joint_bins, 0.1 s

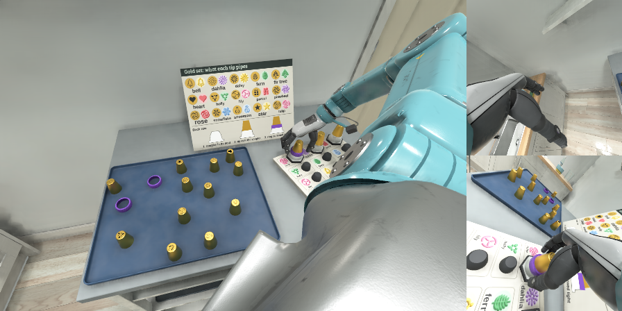R joints 22 100 -74 70 0 51 60, 253 -625 883, 0 0 -100, 78 62 0, 60, tips 15 9 125, 21 84 125, 4 84 125. L joints 124 26 -54 64 68 -115 31, 520 226 1426, 0 0 -100, -100 0 0, 96, tips 15 12 123, 21 -106 124, 4 -106 125. Torso joints 346. Base. Head -52 46. Camera 105 -63 1403, 43 -55 -72, -79 -62 0

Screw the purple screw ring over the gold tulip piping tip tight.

128 128 128 128 128 128 128 143 128 133 128 128 124 128 128 124 128 128 128 128 128 128 128 128 255 128 128 128 128 128 128 128 128 128 128 128 128 128 128 128
